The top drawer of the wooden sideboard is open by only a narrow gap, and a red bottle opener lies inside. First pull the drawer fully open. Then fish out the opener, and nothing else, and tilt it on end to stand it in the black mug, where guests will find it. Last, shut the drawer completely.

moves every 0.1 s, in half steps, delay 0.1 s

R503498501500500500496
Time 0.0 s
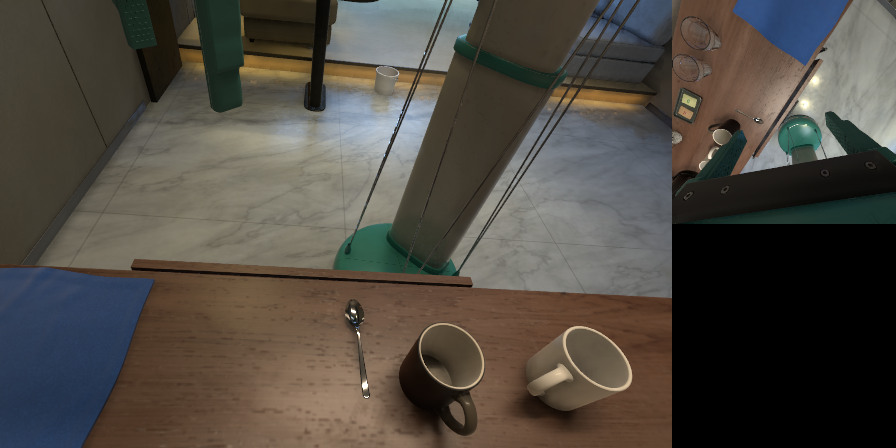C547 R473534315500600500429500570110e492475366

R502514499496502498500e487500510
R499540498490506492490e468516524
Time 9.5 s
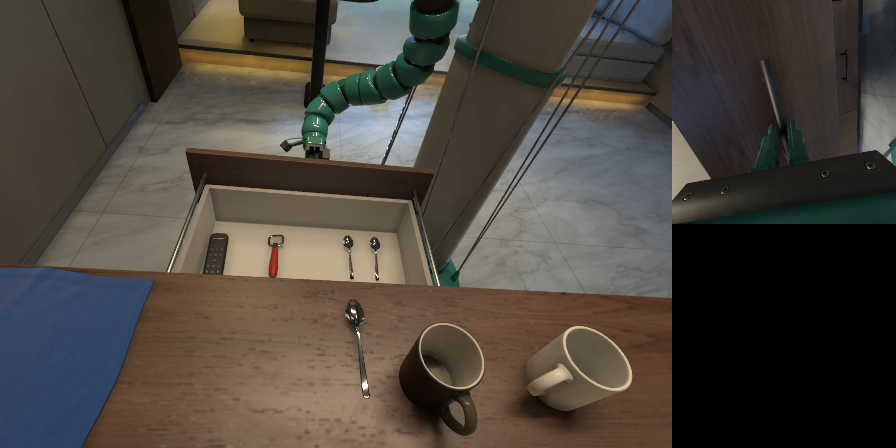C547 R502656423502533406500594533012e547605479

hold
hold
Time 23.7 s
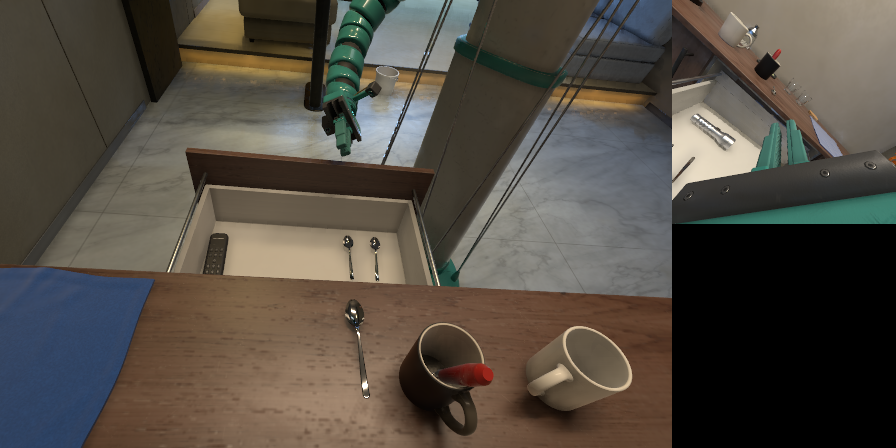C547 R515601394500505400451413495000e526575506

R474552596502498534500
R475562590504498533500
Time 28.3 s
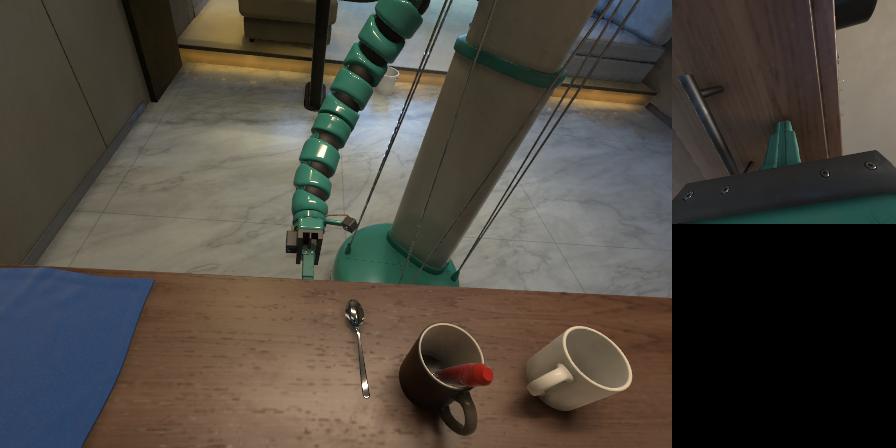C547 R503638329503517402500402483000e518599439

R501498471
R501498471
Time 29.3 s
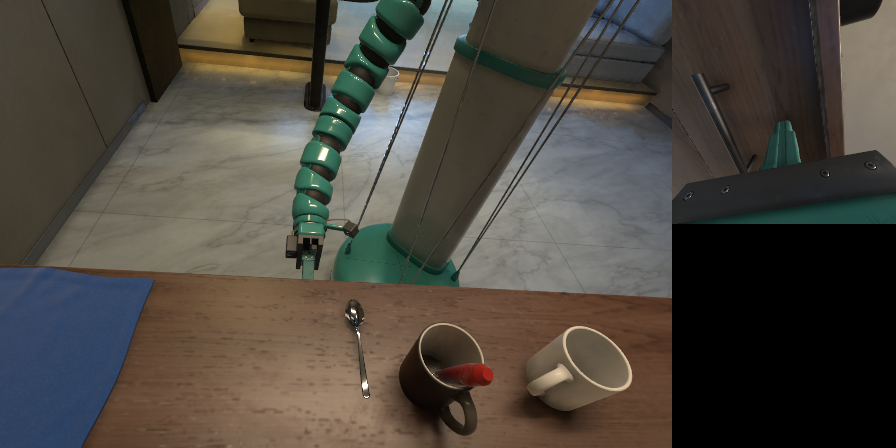C547 R503637328501518402500402482000e519599436

R502474581500500500540
R503472573499498498540
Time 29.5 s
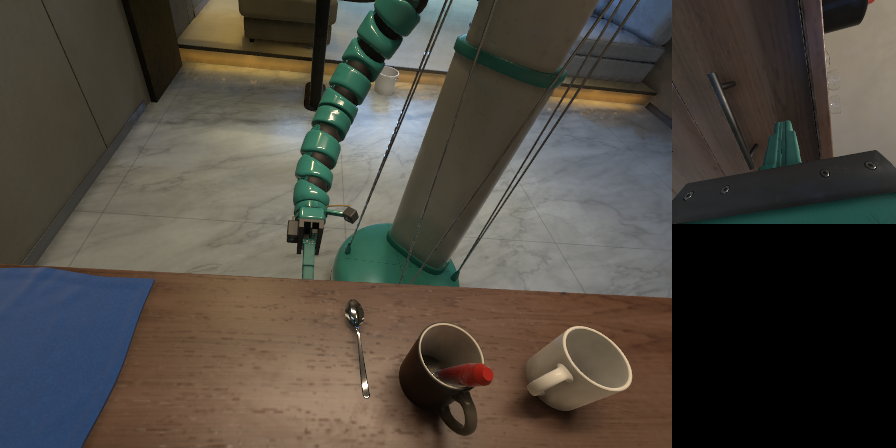C547 R502635337501518402501402482010e517599445

R504474556497498499540
R503484540497500499540
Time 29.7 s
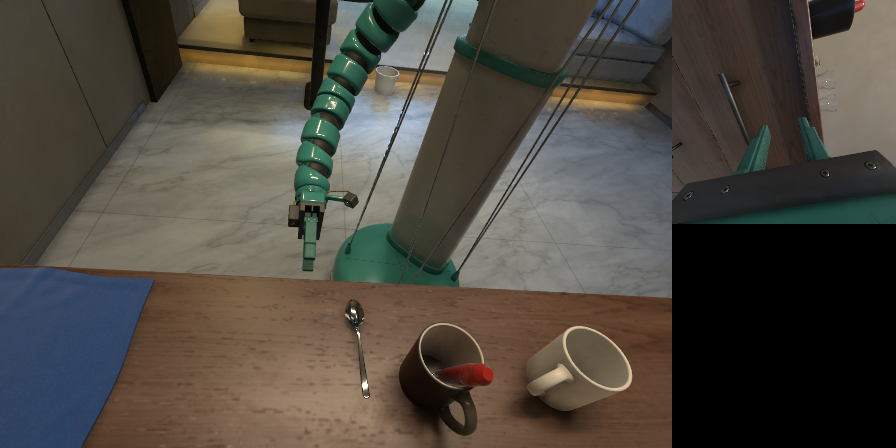C547 R502632344502519402500402481050e516598454

R501490521498500501540
R500496507498500501530
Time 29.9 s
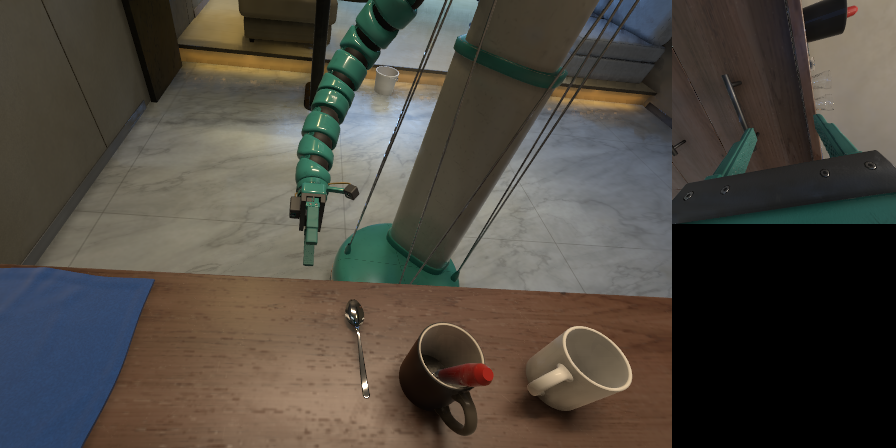C547 R503630348501518402500402482090e515597459

hold
hold
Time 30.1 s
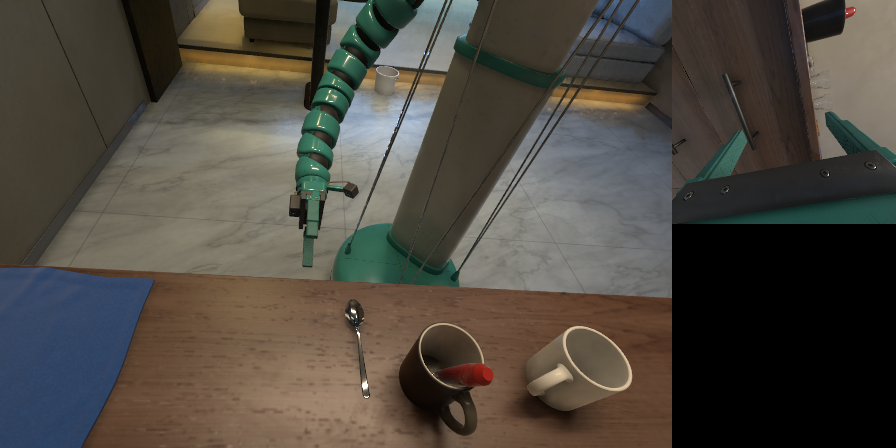C547 R502630348501518402500402482110e515597460

hold
hold
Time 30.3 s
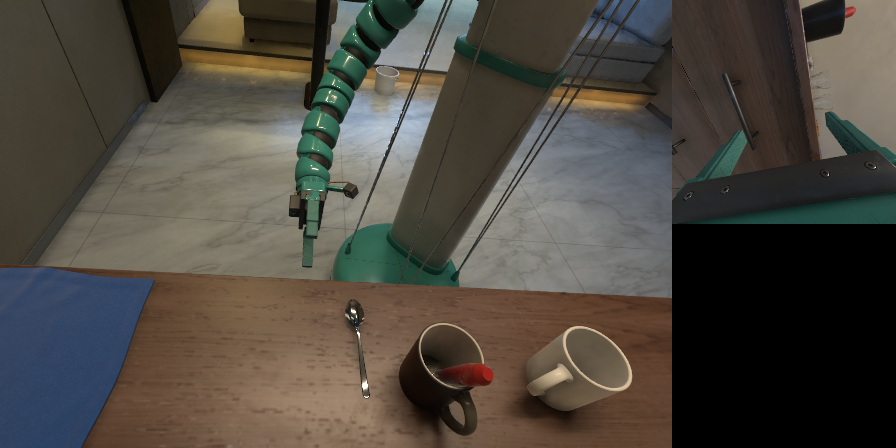C547 R502630348501517402500402483110e515597460

hold
hold
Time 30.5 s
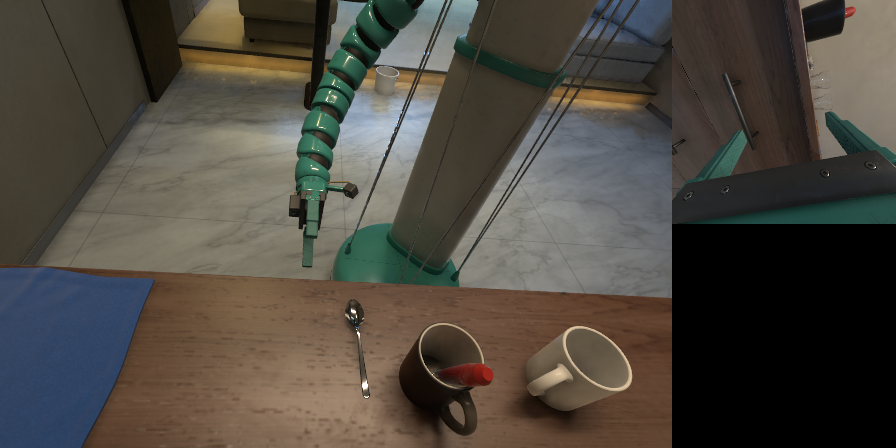C547 R502630348501517402500402483110e515597460

hold
hold
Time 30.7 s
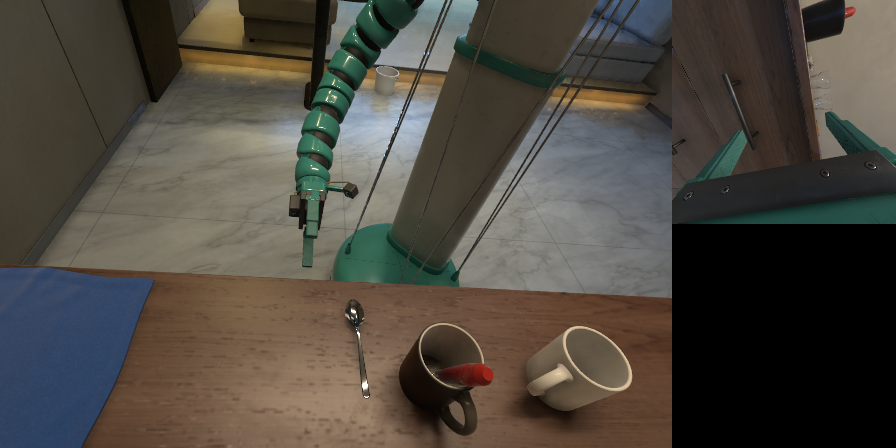C547 R502630348501517402500402483110e515597460

hold
hold
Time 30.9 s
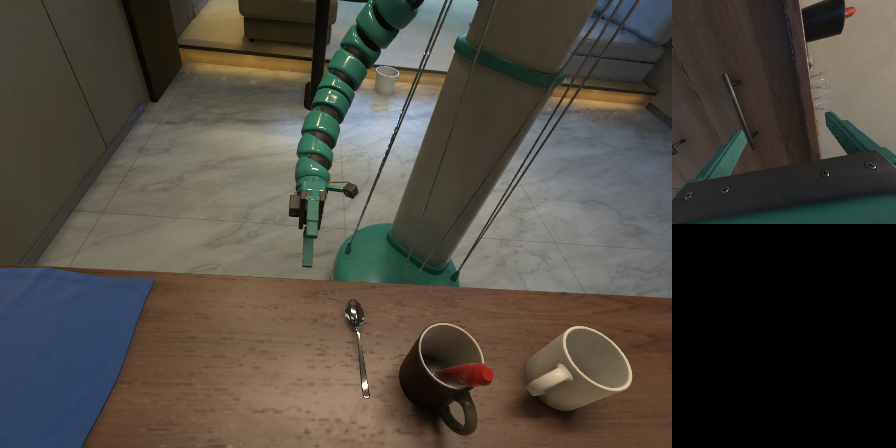C547 R502630348501517402500402483110e515597460

done
